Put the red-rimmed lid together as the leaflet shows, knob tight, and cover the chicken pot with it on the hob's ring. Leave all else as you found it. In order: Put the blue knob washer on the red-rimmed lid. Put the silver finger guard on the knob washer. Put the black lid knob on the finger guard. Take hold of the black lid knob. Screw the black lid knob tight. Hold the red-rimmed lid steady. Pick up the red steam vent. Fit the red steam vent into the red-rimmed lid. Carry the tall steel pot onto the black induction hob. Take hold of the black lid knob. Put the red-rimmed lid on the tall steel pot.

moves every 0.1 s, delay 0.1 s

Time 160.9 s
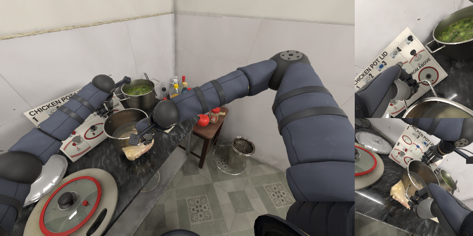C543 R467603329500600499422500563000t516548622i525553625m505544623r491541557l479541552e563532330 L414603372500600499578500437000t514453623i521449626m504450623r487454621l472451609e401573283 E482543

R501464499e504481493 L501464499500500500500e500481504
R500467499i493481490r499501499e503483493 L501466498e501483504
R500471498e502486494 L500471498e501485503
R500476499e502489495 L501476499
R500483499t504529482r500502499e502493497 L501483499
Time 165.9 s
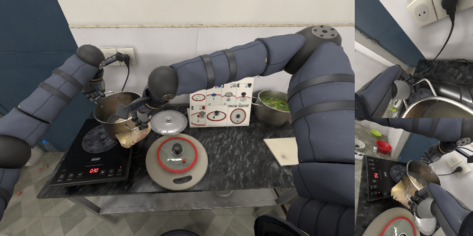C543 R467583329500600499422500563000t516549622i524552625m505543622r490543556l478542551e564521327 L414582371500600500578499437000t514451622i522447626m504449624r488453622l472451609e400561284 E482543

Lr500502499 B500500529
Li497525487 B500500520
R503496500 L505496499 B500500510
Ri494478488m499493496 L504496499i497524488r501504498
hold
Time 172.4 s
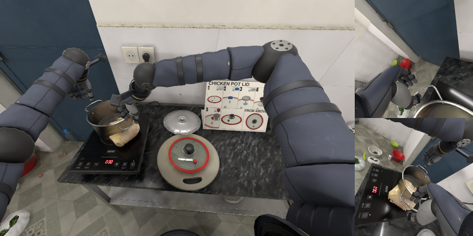C543 R451588344500600500413500549029t515525624i524569625m506569625r490540566l479539559e554528330 L391587379500600500586500450030t515476624i521431626m504431625r488431621l473429609e402559287 E482543

R536490495500493500500i500515500m500515500 L490486466500512500500e457509470
R544498493500492500500 L489488458500513500500e454508464
R548508493500492500500 L487491452499514500500
R547518493500493500500 L487494449499514499500
R545525493499493499500e543516487 L487495448499514499500
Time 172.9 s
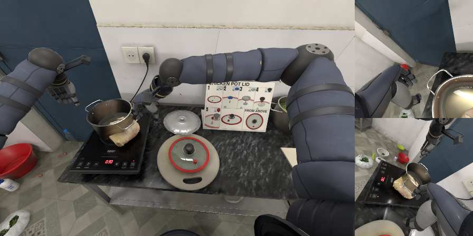C543 R472587342499600500407499538061t515509624i524585626m506585625r490540566l479539559e578532326 L385581358499600500573501431030t515476624i521431626m504431625r488431621l473429609e379564267 E482543

R543527493500492499500e540517485 L488494448500514499500
R542528494500492500500e539519483 L488493449500514499500
R541528495499492500500 L488492450499514500500
R538527495499492500500 L489492453499514500500
R534526495500492500500 L489492456499514499500
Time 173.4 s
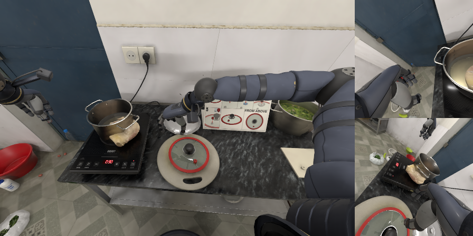C543 R495602339499600500403499524062t515508624i524585626m506585625r490540566l479539559e598542317 L379577331499600500553501415030t515476624i521431626m504431625r488431621l473429609e365566241 E482543

R530525496500493499500 L490492461499513499500
R526523497500493499500 L491493467500513500500
R519520498500494500500 L493495474500510500500
R513516499500496500500 L495496480499507499500
R506509500 L497498489
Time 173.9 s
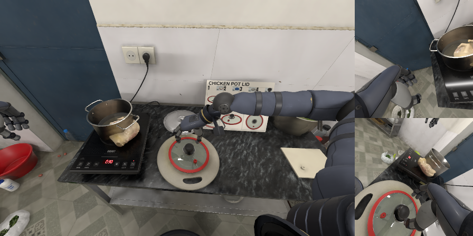C543 R508613337500600500401500512062t515508624i524585626m506585625r490540566l479539559e606548311 L375574314499600501535501406030t515476624i521431626m504431625r488431621l473429609e361563223 E482543

hold
L500500500500500500500
R500500500
hold
hold
R499505501
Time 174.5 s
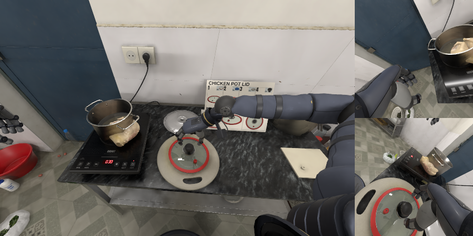C543 R510615337500600500401500511062t515508624i524585626m506585625r490540566l479539559e607549310 L375574311500600500532500405030t515476624i521431626m504431625r488431621l473429609e361562220 E482543

R498511502
R498516502e495500505
R500516501e495502504
R500513500
R500511499
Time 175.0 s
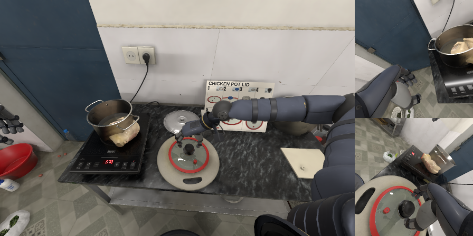C543 R509622338500600500401500511062t515508624i524585626m506585625r490540566l479539559e605550312 L375574311500600500532500405030t515476624i521431626m504431625r488431621l473429609e361562220 E482543

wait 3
R500500500
hold
hold
Rt500510500i500492500m500492500
Rt500514500i500488500m500488500
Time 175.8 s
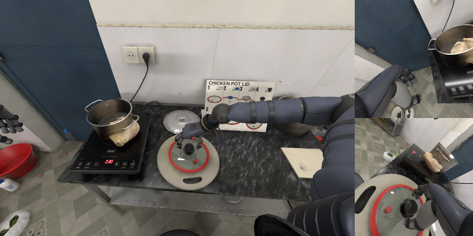C543 R509624337500600500401500511062t515508624i524585626m506585625r490540566l479539559e605551312 L375573311500600500532500405030t515476624i521431626m504431625r488431621l473429609e361562220 E482543

Ri500488500m500488500
Rt500510500i500488500m500488500
Rt501502500i500498500m500499500
Rt501512497i499496498m500496498r500500498l500501498
Rt503525492i499490496m500491495r500500497l501500497
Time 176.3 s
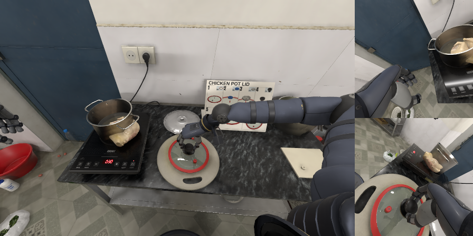C543 R509624337500600500401500511035t515521624i524571626m506571626r490540566l479539559e605551313 L375573311500600500532500405030t515476624i521431626m504431625r488431621l473429609e360562220 E482543

Rt503532488i498485495m499486494l501501497
R500498500t503530490i498484496r500500497l501501497
R500496500t503532489i498481495m499483494r500500497
R500491500l500500498
R499485500t503532488r500500497l500500498
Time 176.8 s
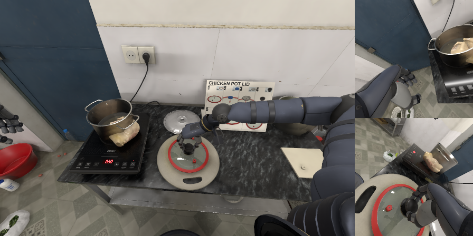C543 R509623337500600500401500511031t515524624i523570625m505570624r490540561l479540555e605551312 L375573311500600500532500405030t515476624i521431626m504431625r488431621l473429609e361562220 E482543

R499480500t503531489m500485495l500500498
R500475500t503530489i498484495m500486495r500501497l500501498
R500474500t502529490i498484496l500501498
R500476500t502528491i498485496m500487495
R500480500t502527491r500501499l500501499
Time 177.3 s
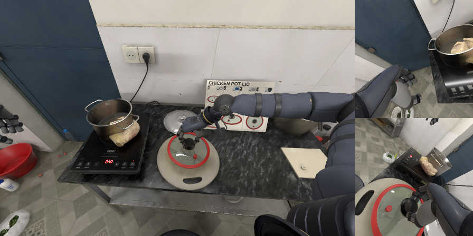C543 R509612338500600500401500511031t515524624i524570625m506570625r490541557l478541552e606548311 L375573311500600500532500405030t515476624i521431626m504431625r488431621l473429609e361562220 E482543

R500484500t502526492m500487496
R500490499t502525492i498486496m500488496r500501499
R500495499r499501499
Ri498486497
hold
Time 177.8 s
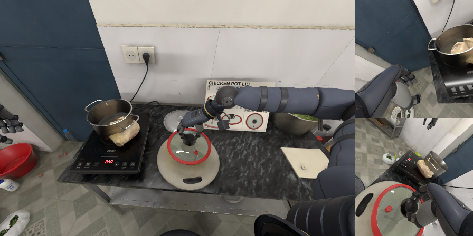C543 R509607337500600500401500511031t515524624i524570625m506570625r490542556l478542551e607547310 L375573311500600500532500405030t515476624i521431626m504431625r488431621l473429609e361562220 E482543

Rt502524493i499487497r500501500
R496493501500501500500t502523493m500489496e496494503
R490483504500503500500e493489506
R483472506500504500500t502522494i498488497e487485510
R478465507500504500500
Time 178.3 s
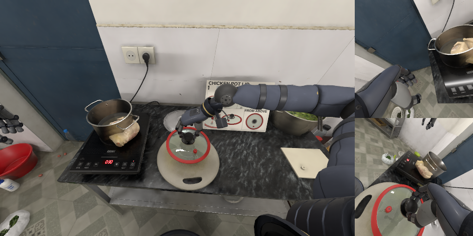C543 R506602339500600500401500514031t515524624i524570625m507570625r490543556l478542551e604543312 L375574311500600500532500405030t515476624i521431626m504431625r488431621l473429609e360562220 E482543

R475460508500504500500
R473459508500505500500
R471461509500505500500
R467463509500504500500t502524493i498487497
R463468510500504500500e465477515
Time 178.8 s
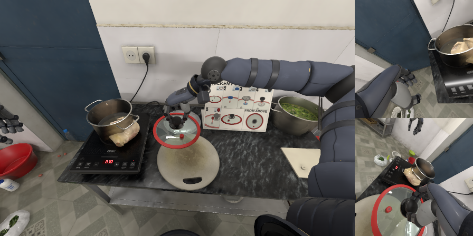C543 R492582343500600499402500522031t515523624i524570625m507570625r490543556l478542551e591533320 L375573311500600500532500405030t515476624i521431626m504431625r488431621l473429609e360562220 E482543

R460473511501504500500e462478514
R457480512501505500500e459482513
R455487514501505501500e456487513
R454493514500504501500e454491512
R453497514500504500500e453495510
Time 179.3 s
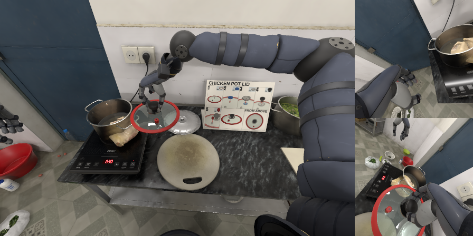C543 R469572349500600500405500530031t515524624i524570626m507570625r490543556l478542551e568525327 L375574311500600500532500405030t515476624i521431626m504431625r488431621l473429609e361562220 E482543

R453499513500505500500e452496507
R453499513501505501500e452497504
R454499513501504501500e452500502
R454500513501504500500e450502499
R456500513501505500500
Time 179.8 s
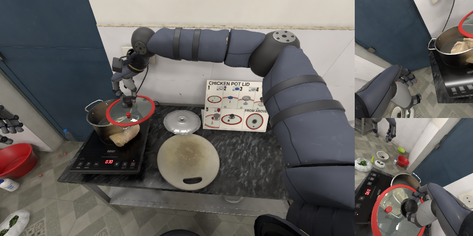C543 R446571356500600499407500536031t515524624i524570626m507570625r490543556l478542551e547524329 L375574311500600500532500405030t515476624i521431626m504431625r488431621l473429609e361562220 E482543

R459501513501505500500
R464502512501504501500
R471505510501503501500
R480507507
R488509504
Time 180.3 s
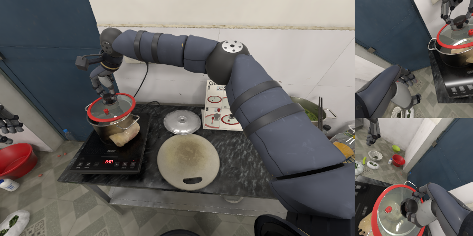C543 R424573362500600500410500544031t515524624i524570626m507570625r490543556l478542551e520529325 L375574311500600500532500405030t515476624i521431626m504431625r488431621l473429609e361562220 E482543

R495507502501501500500
R499503501
hold
R501499499500500501500
hold
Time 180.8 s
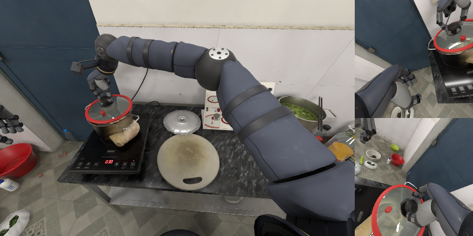C543 R421576363500600500410500545031t515524624i524570626m507570625r490543556l478542551e519530325 L375574311500600500532500405030t515476624i521431626m504431625r488431621l473429609e361562220 E482543

hold
R500498500
hold
hold
hold
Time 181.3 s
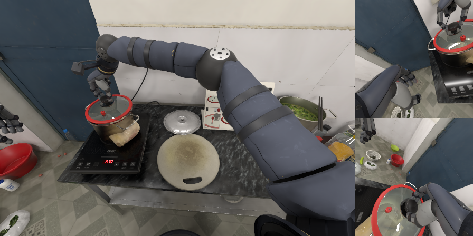C543 R422576363500600500410499545031t515524624i524570626m507570625r490543556l478542551e519530325 L375574311500600500532500405030t515476624i521431626m504431625r488431621l473429609e361562220 E482543

hold
hold
hold
R499498500499500500500
R499499501497500501500
R499500501
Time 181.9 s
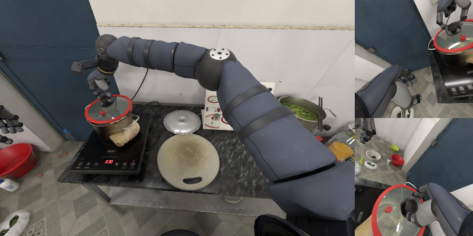C543 R421576363500600500410500545031t515524624i524570626m507570625r490543556l478542551e518531325 L375574311500600500532500405030t515476624i521431626m504431625r488431621l473429609e361562220 E482543

R500501500
R500502499
R500502499
R501502500t503523493m499490497
R501502500
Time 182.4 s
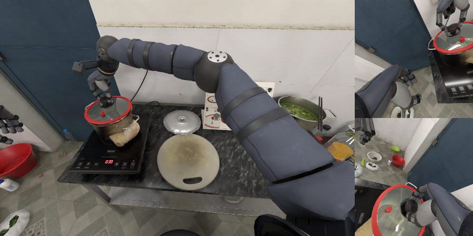C543 R421577363499600497410500544031t515524624i524570626m507570625r490543556l478542551e518532325 L375574311500600500532500405030t515476624i521431626m504431625r488431621l473429609e361562220 E482543

R501503500
R500503500
R500503500
R500503499e498498500
hold
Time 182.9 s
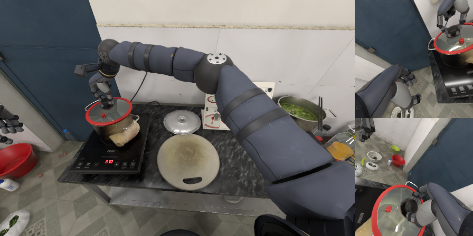C543 R421580363499600497410500545031t515524624i523570626m506570625r490543556l478542551e518533325 L375574311500600500532500405030t515476624i521431626m504431625r488431621l473429609e361562220 E482543

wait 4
Rt501512497i499493498m500495498
Rt501500500i500499500m500499500
Rt500499500i500502500m500502500
R501496499t500498500i500503500m500503500
R501489499t500497500i500504500m500504500
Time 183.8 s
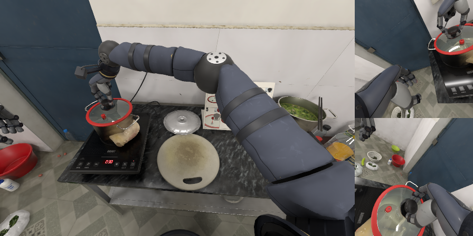C543 R421579363499600498410500545036t515521624i523572626m506572625r490543556l478542551e518532325 L375574311500600500532500405030t515476624i521431626m504431625r488431621l473429609e361562220 E482543

R502482498t500492500i500508500m500508500r500499502l500499501
R507476493t500485500i500515500m500515500r500500504l500500503
R514472487t500481500i500519500m500520500r500498506l500499504
R524476479m500514500r500499503l501497504e531476502
R532483473r500500502l501498505e540475502
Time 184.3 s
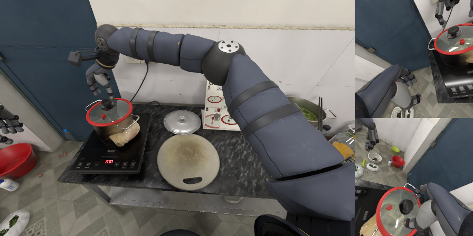C543 R427568358499600498410500545075t515502624i524592626m506592625r490541561l478540555e526524326 L375574311500600500532500405030t515476624i521431626m504431625r488431621l473429609e361562220 E482543

R536490469r500498503e544478501
R535494467
R532498470r500499503l500500502
R528500474
R524501478
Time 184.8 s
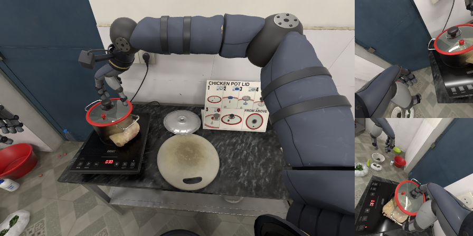C543 R444564342498600498411499545079t515499624i524594626m506594625r490540565l478539560e547515326 L375574311500600500532500405030t515476624i521431626m504431625r488431621l473429609e361562220 E482543

R521500481r500500501e521492495
R518500485
R514500488
R508500494
hold
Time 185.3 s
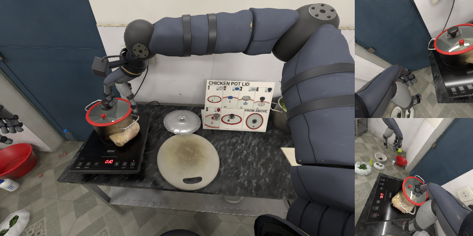C543 R453564335498600498411500545079t515499624i524594626m506594625r490540566l478539560e556513324 L375573311500600500532500405030t515476624i521431626m504431625r488431621l473429609e360562220 E482543

R500500500
hold
hold
hold
hold
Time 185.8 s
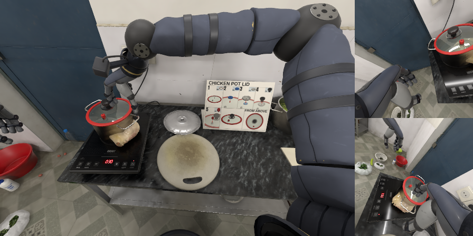C543 R453564335499600498410500545079t515499624i524594626m506594625r490540566l478539560e556513324 L375573311500600500532500405030t515476624i521431626m504431625r488431621l473429609e361562220 E482543

hold
hold
hold
hold
hold
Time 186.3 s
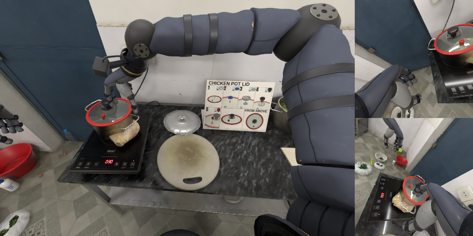C543 R453564335499600498410500545079t515499624i524594626m506594625r490540566l478539560e556513324 L375573311500600500532500405030t515476624i521431626m504431625r488431621l473429609e361562220 E482543

done
